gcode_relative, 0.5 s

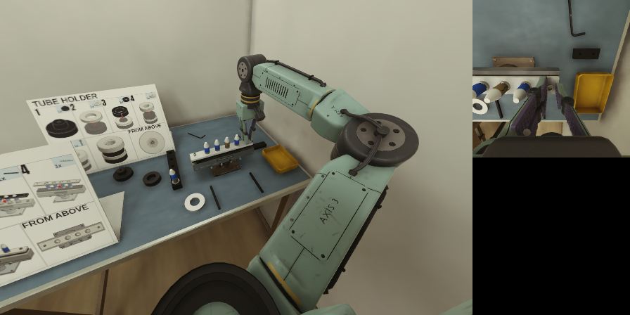R 722 -212 123, 0 0 -100, 13 -99 0, 15. Base. Head -16 43. Camera 236 -23 493, 70 -20 -68, -28 -96 0

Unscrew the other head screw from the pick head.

G91 G1 X0.5 Y0.4 Z0.2 A0.0 B0.0 C26.8 S0.0
